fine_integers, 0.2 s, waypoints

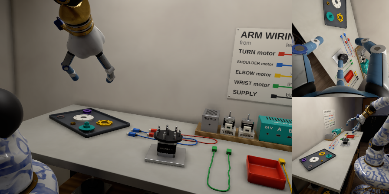R 238 -176 271, 71 -8 -70, 24 -91 35, 89, tips 0 -56 147, 43 25 147, -43 25 147. Base. Camera -427 -305 346, 98 -2 -21, -1 -100 6
23790,-17631,27083,26409,5250,10798,8869,0,-5648,14704,4342,2531,14701,-4349,2527,14700,0,0,0

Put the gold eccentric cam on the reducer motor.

28966,-14812,25144,26639,4843,10634,8045,0,-4849,14704,4059,2396,14701,-4066,2392,14700,-3,0,0
